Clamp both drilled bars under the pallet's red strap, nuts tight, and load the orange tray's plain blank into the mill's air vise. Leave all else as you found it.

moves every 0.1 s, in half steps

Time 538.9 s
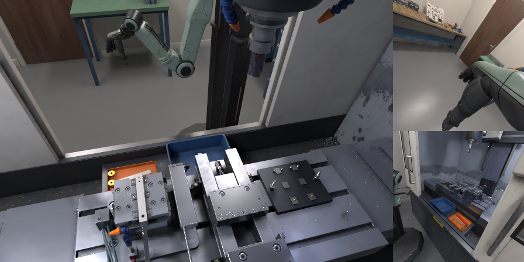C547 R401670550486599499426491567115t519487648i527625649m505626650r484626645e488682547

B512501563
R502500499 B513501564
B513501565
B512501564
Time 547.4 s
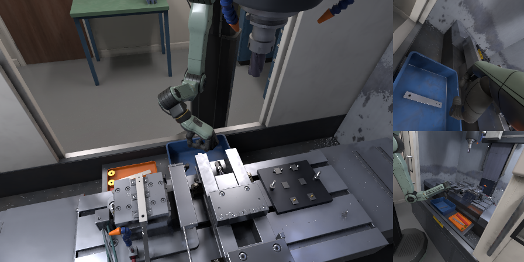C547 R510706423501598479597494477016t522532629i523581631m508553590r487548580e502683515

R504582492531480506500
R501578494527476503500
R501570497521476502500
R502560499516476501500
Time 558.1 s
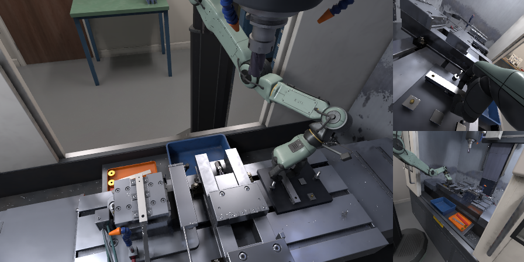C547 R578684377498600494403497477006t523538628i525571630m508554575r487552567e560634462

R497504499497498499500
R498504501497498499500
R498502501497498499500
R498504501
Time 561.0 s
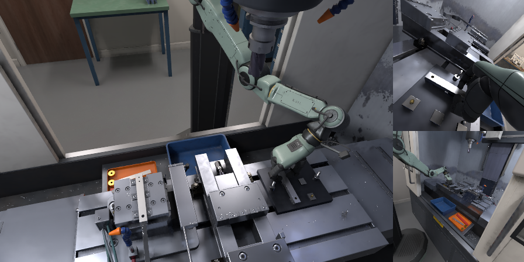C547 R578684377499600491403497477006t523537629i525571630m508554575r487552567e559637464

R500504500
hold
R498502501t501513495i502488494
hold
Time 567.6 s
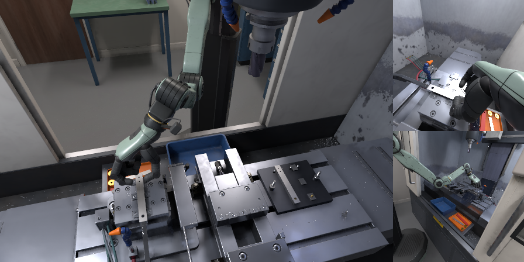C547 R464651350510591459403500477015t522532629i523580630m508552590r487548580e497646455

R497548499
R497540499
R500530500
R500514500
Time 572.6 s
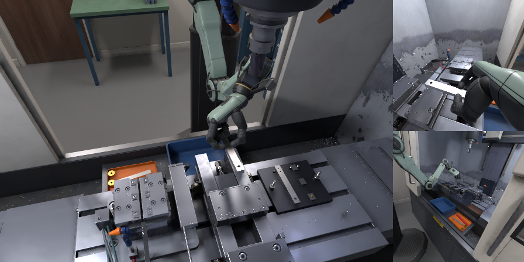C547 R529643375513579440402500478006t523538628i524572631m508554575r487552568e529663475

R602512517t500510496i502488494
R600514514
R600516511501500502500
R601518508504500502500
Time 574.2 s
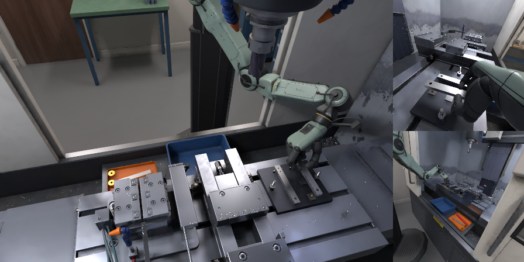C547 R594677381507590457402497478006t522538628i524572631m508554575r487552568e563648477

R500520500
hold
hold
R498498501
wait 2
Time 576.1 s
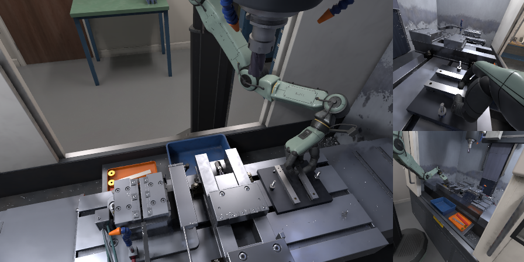C547 R595683381506590456402498481006t522538628i524572631m508554575r487552568e563648478

R498504501497498499500
R498502501
R498502501497498499500
R498504501497498499500
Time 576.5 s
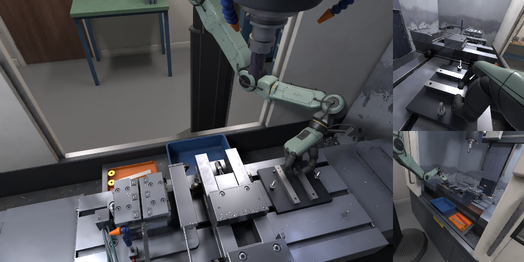C547 R594684381507589455402498480006t522538628i524572631m508554575r487552568e562650479

R498506501497500499500
R500504500497500499500
Rt502509497i503488493
hold
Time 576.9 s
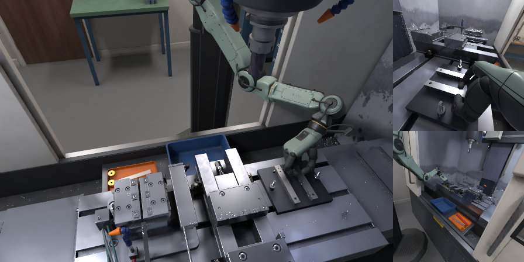C547 R594685381507588453402498480006t522538628i524572631m508554575r487552568e561651479

hold
Rt500505498i500494497
Rt499500500i499500500
Ri499501500
Rt500499500i500501500
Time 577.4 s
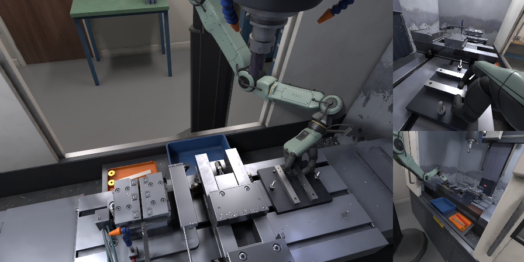C547 R594685381507588453402498480007t522537629i524572631m508554575r487552568e561651479

Ri500501500
Rt500498500i500501500
Rt500495500i499504500
hold
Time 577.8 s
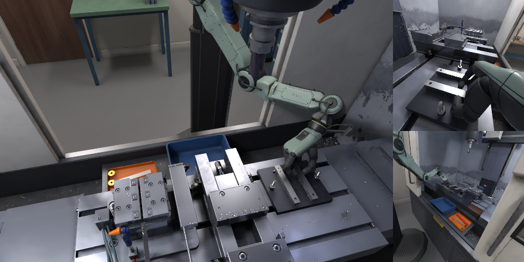C547 R594685381507588453402498480011t522534629i524575631m508554575r487552568e561651479

Rt500499500i499504500m500499504r500499503
Rt500502500i500502499m500499507r500499506
R498498501m500500507r500499506
R498492501m500500507r500499506
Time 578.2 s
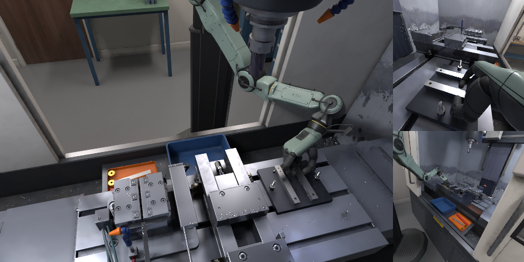C547 R594685381507588453402498480013t522534629i523579630m508553582r487551573e561651479

R500482500m500500507r500498505
R500474500r500498505
R500478500m500500503
R500488500
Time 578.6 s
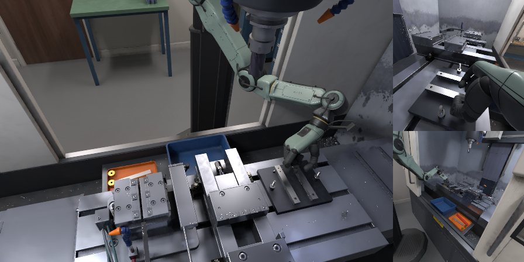C547 R594681381508588453402498480012t522534629i523579630m508552589r487548579e562650479

Rm500500501
R500500500
hold
R498490501t500496500i499504500
R498472504t500492501i499507500
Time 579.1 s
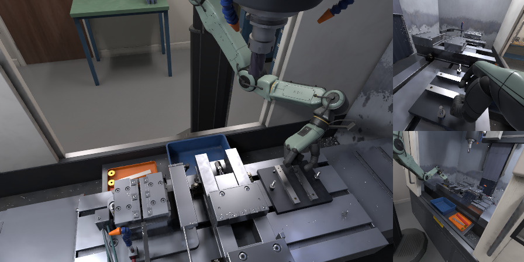C547 R594680381507588453402498480012t522534629i523579630m508552589r487548580e562650479

R492464513499496498500t500489501i499510500
R480466528497490499500t498489505i498510505
R471472539496486498500t497490510i498507508
R466474545496484498500t496490514i498510514
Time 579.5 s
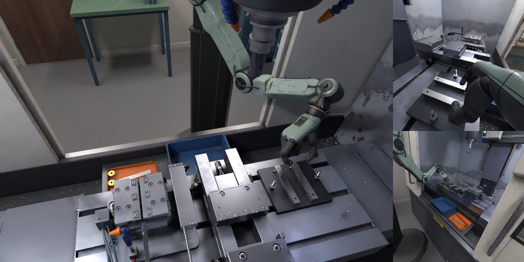C547 R592673385511587452403498475031t521522632i521591634m508552589r487548580e558657483

R461474549494482499500t499492513i498509514
R459474550493480500500t502494509
R449476552494480502500i500502504
R434480553495480503500t503499501
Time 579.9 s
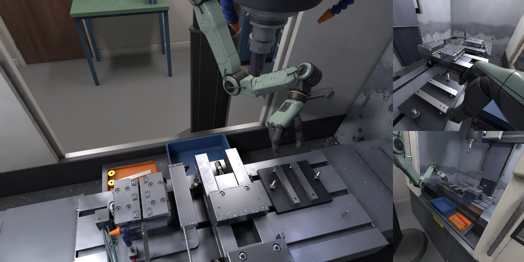C547 R582666398520585451409497459047t520511648i519602649m508552589r487548580e548668494

R418486550497480507500t502500500
R405496541501482512500t500499500
R398506532500484514500t497500500
R398514522498486518500
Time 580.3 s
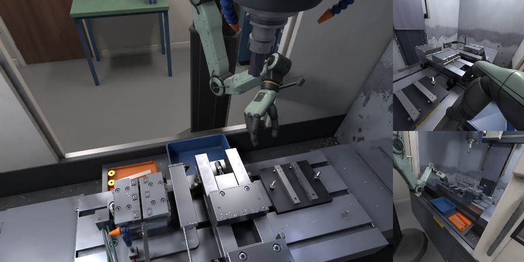C547 R562664407520586453416490446048t521510649i519602650m508552589r487548580e533677504

R396518515499488520500
R395518514499490520500
R395520514498490521500
R397520513496490522500
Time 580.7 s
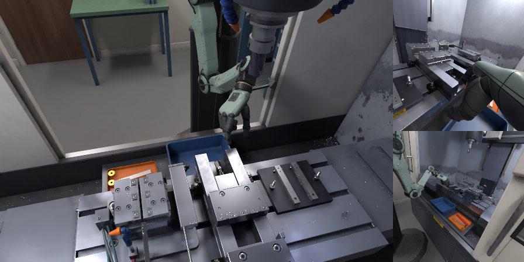C547 R541668411513588454423480439047t519511649i519602650m508552589r487548580e520683516

R396522511495488521500
R396524508496488519500
R397526505497488517500
R403528501496486515500
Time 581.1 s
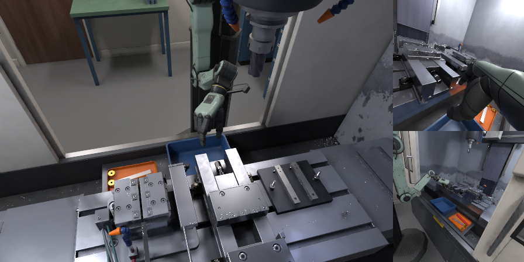C547 R515674413504588453435467432047t519511649i519602650m508552589r487548580e510685531

R410530499497486514500
R413530494499486513500
R416532490499486513500
R416536487501486512500
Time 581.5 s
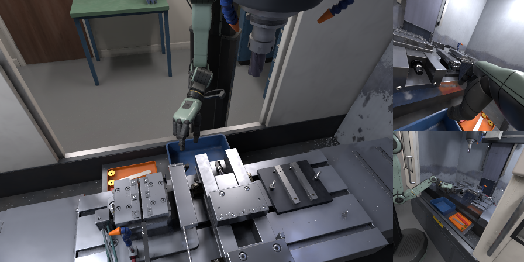C547 R495680413501588453448461425047t519511649i519602650m508552589r487548580e509685539

R415540486502486511500
R414542481504484509500
R411546476504482509500
R409550473507482510500
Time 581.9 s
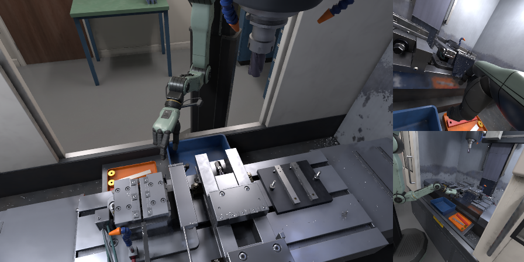C547 R478689410500590456459460418047t519511649i519602650m508552589r487548580e509685536

R409554470508482509500
R411554469508480509500
R409552470510480510500
R412554471510482510500
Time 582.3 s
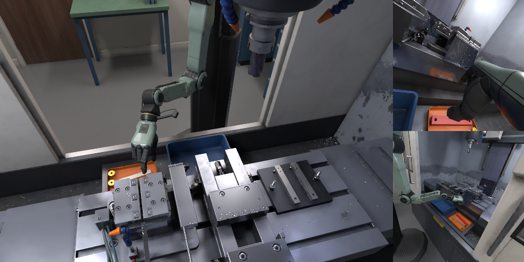C547 R455702403500593463477464410047t519511649i519602650m508552589r487548580e501684523

R415558471510484510500
R424564475511484509500
R446572481515488507500
R470572489518494505500
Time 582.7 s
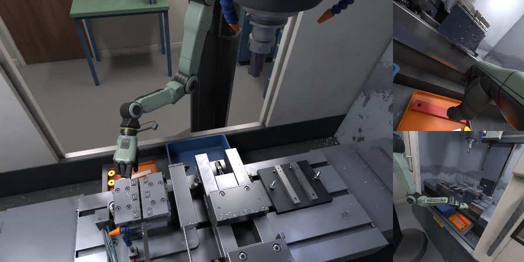C547 R439717398499596471491471405047t519511649i519602650m508552589r487548580e490681511

R489558495514498503500
R499538498509500503500
R503518501
hold
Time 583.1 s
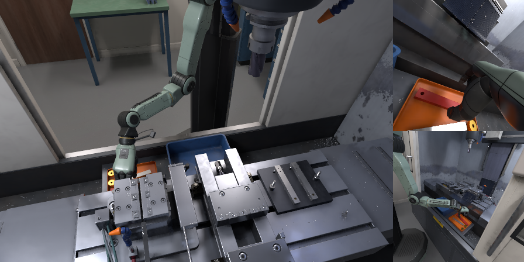C547 R437726398498598479492479403047t519511649i519602650m508552589r487548580e488679508

hold
hold
R500498500502500499500
R500500500
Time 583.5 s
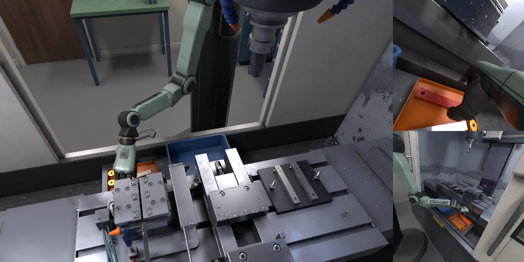C547 R437726398498598480492479402047t519511649i519602650m508552589r487548580e488679508

R499512498
R499530498
R499540498
R498540501
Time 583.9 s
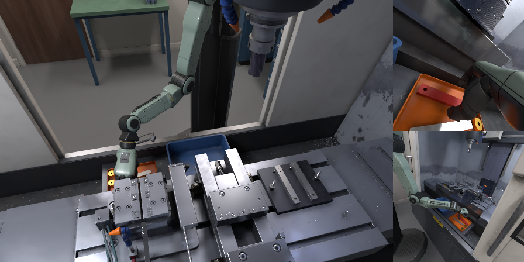C547 R437733398498598480492480402047t519511649i519602650m508552589r487548580e488679507

R496526508
R492508517
R491502523
R490500524
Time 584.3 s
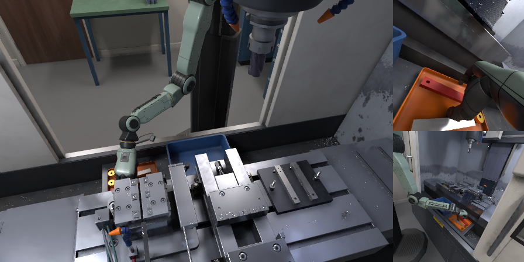C547 R435735402498598480492480402047t519511649i519602650m508552589r487548580e488680509

R491500516
hold
R500500500500500500500
hold
Ri500499499
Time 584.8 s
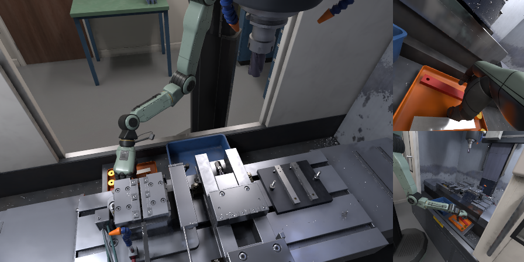C547 R435735403498598479492479403047t519511649i519602650m508552589r487548580e488680510

R502492499502498499500t500502496i500495493
R502482496504496499500t501507489i501493488
R503484491510490500500t502510482i502492484
R506494484517484500500t502509485i502492488
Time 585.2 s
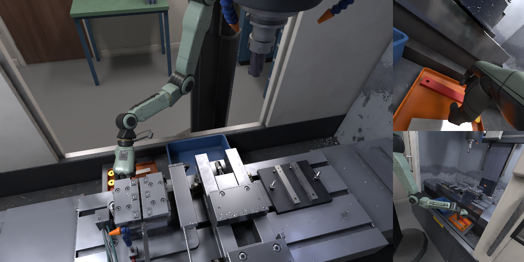C547 R435733402499599483496483402034t521519638i521593637m508552589r487548580e487679508

R506498481520482501500t502508491i502491493
R506498481520482501500t501508497i501496498
R505500487514484500500t500502499i500497499
R503500491510488500500i500497500
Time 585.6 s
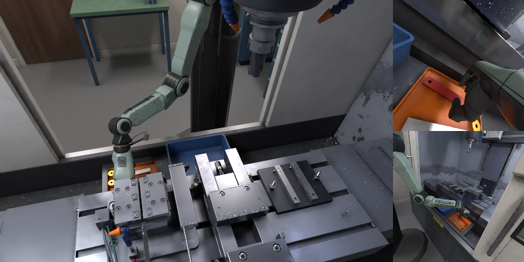C547 R437733399500600498510498401022t522528629i522585630m508552589r487548580e481674499

R504498495507494500500t500499500
Rt500502500i500499500
Rt500504499i500497499m500500499r500500499
Rt500502500i500499500m499500500r500500501
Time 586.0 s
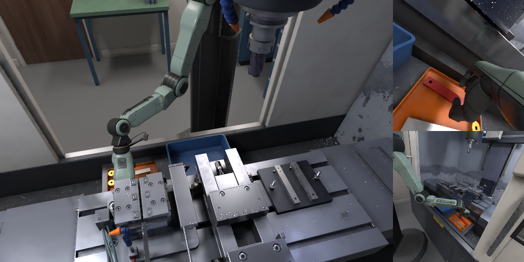C547 R437733398500600500512500401020t522529629i523582630m508553589r487548579e480673496

Rt500501500i500498500r499500500
Ri500501500m500500501r500500501
Ri500501500
hold
R499500498
R499502498
hold
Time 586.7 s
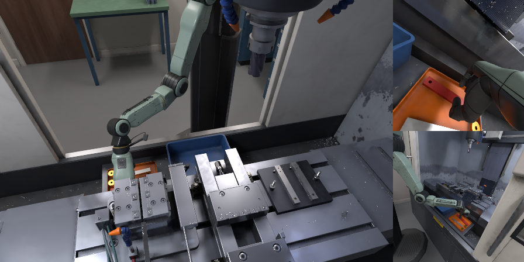C547 R437733398500600500512500401019t522530629i523582630m508552590r487548580e480673496

hold
R497516499
R494534502
R495536503
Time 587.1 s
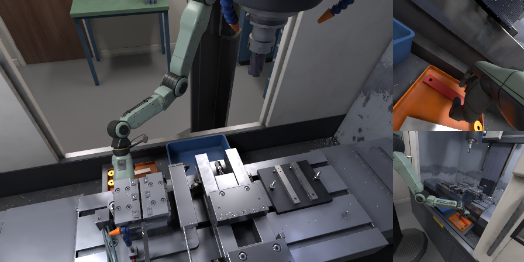C547 R436737398500600500512500401019t522530629i523582630m508552590r487548580e479673496

R498528504
R500516507
R501508512
R501508512
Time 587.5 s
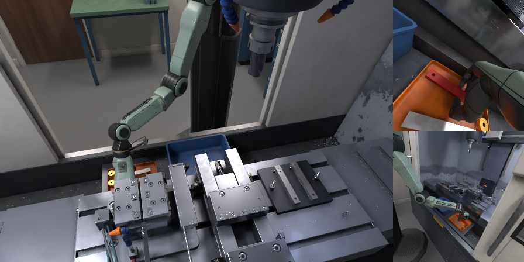C547 R436741399500600500512500401019t522530629i523582630m508552590r487548580e479673497

R498510508
R500514510
R498512508
R499506506
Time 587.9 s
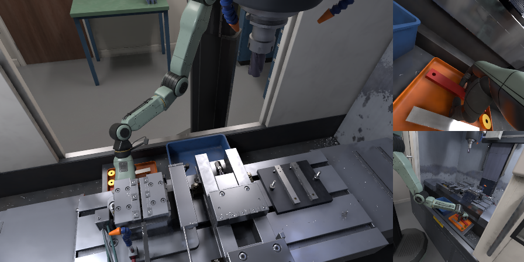C547 R436743402500600500512500401019t522530629i523583630m508552590r487548580e480674498

Ri500499500
Ri500498500
hold
R500502500t500502500i500499500
R502504499494500499500t500505500i500501500
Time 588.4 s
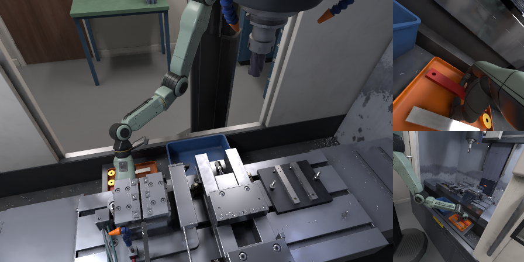C547 R436743402500600500512500401019t522530629i523583631m508552590r487548580e480674498

R501504497490500500500
R499502498493500500500
hold
hold
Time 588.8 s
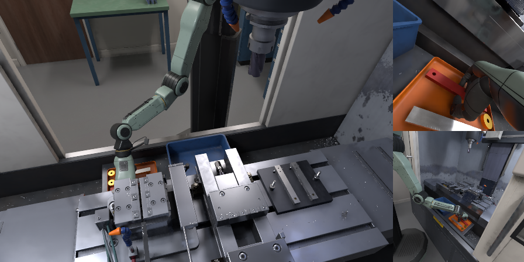C547 R436744401501600495512495401015t522534628i523584630m508552590r487548580e480674499

hold
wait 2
Rt500496500
Rt501502499i501494498m500500498r500500498
Rt501508497i502489496m500499496r500500496
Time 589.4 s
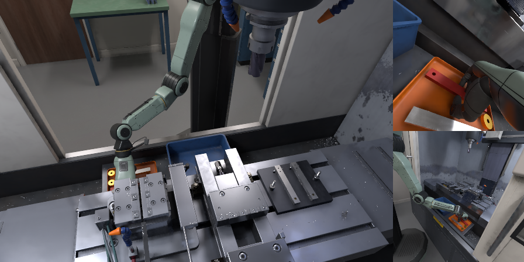C547 R436744401501600496512495401013t522535628i523581630m508552589r487548579e480674499

Rt501513495i502485494
Rt501511496m500500496r500500496
Rt501512496i502487496m500500496r500500497
Ri502487495m500500496r500500497
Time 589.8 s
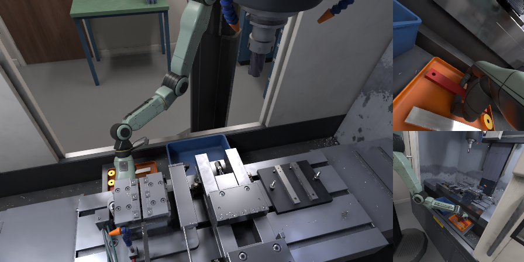C547 R436744401501600495512495401010t523537628i523579630m508552583r487548574e480674499

Rt501513495i502486495m500500496r500500497
R500500500m500500496r500501497
R500490500
R500476500497500499500m500501497r500501497
